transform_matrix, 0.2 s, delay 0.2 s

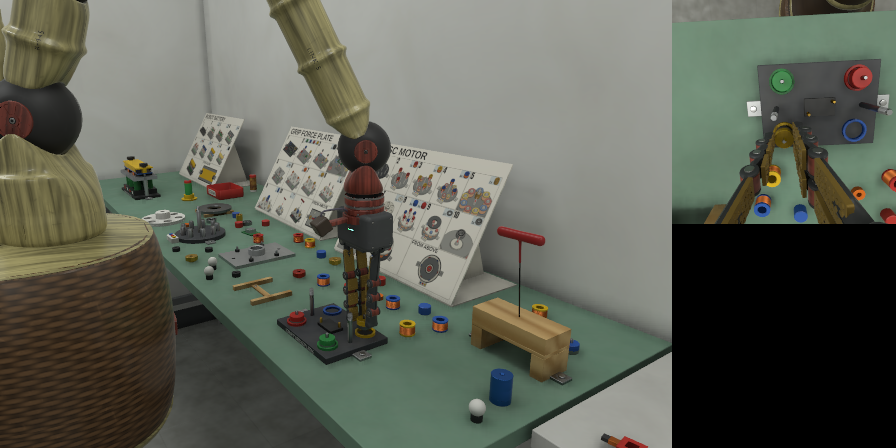R 489 -200 54, 0 0 -100, -13 99 0, 24. Base. Camera 98 -934 449, 40 87 -28, 91 -42 -1
matrix: -0.991 -0.131 0.005 0.489 -0.131 0.991 0.000 -0.200 -0.005 -0.001 -1.000 0.054; gripper: 0.024
base: 0.000 0.000 0.000

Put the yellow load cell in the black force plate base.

matrix: -0.991 -0.131 0.005 0.491 -0.131 0.991 0.001 -0.200 -0.005 0.000 -1.000 0.048; gripper: 0.000
